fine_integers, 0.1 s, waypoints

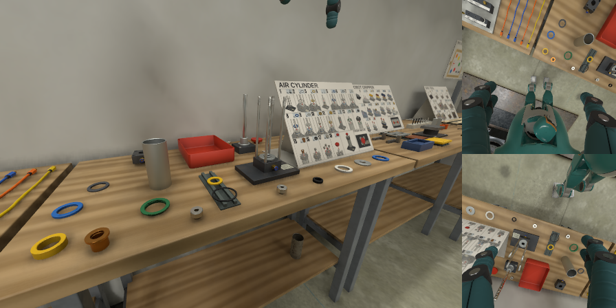R 308 -390 357, 0 0 -100, 0 100 0, 126, tips 0 -75 146, 12 74 147, -12 74 147. L 438 21 458, 0 0 -100, 0 -100 0, 126, tips 0 75 145, 12 -74 147, -12 -74 147. Base. Head -46 20. Camera 172 -64 235, 66 -67 -34, -72 -70 0
30832,-38971,35659,-8,31384,-57,12610,0,-7489,14559,1151,7363,14674,-1152,7363,14674,43828,2063,45772,31393,36,-25,12610,0,7514,14545,1151,-7407,14654,-1151,-7407,14654,0,0,0,-7978,3493

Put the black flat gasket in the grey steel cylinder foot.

30911,-39247,35624,-8,31386,-15,12610,0,-7487,14560,1152,7360,14675,-1151,7360,14675,43840,1771,45809,31420,27,64,12610,0,7514,14544,1151,-7406,14654,-1152,-7406,14654,874,-2955,-676,-7935,3372
